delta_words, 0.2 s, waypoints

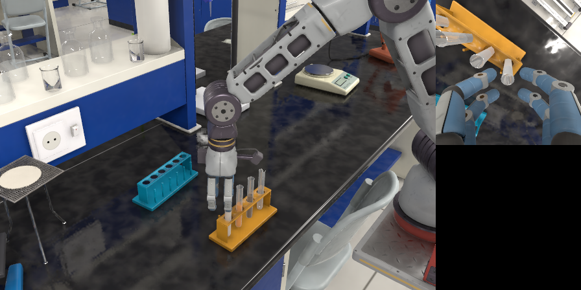R 9 628 790, 0 100 1, -8 1 -100, 34, tips 19 -25 146, 18 25 146, -18 23 146, -18 -23 146. Base. Camera 1655, 0 52 86, 100 0 0

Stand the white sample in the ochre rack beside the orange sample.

R right 0 close 1t500500500i500501500m500500500r500500500 B500500500
